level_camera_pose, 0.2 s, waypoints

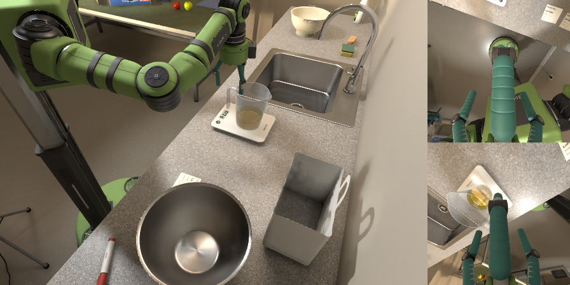R 65 442 697, 6 100 7, -58 9 -81, 85. L -187 223 806, 0 100 0, 31 0 -95, 102. Camera 673, 0 71 70, 100 0 0
R516611424506600507442509419085 L453556452500600500531500405102

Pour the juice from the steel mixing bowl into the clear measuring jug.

R511606423505599508441510420086
